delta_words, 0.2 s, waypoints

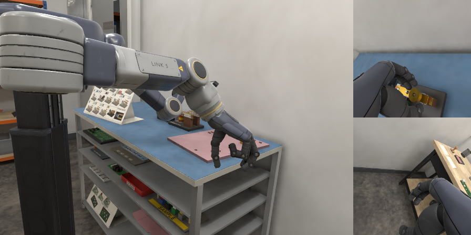R 143 253 553, 1 100 0, 100 -1 -3, 49, tips 15 14 125, 24 79 126, 6 78 125, -10 40 66, -21 40 60. L 138 315 1418, 0 100 2, -8 2 -100, 35, tips 16 -22 124, 23 -72 126, 7 -72 126, -10 -40 65, -21 -39 59. Base. Camera 428, 1 25 97, 100 -4 0

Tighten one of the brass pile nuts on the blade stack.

R right 0 open 1t500500500m500499500r500500500l499500499 L right 0 cw 1 close 7t499496500i500506500m500506500r500500501l500500500 B500500500
